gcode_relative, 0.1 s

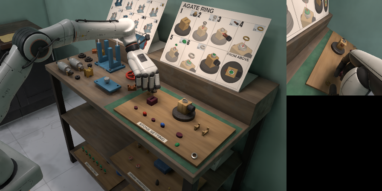R 687 -274 37, 0 -1 -100, -36 -93 1, 11, tips 24 43 154, 25 89 157, 9 62 106, -14 57 94, -30 56 85. Camera -127 -764 641, 70 44 -55, 53 -85 0

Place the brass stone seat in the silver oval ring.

G91 G1 X0.9 Y-0.2 Z-1.9 A0.0 B0.0 C0.0 S10.8
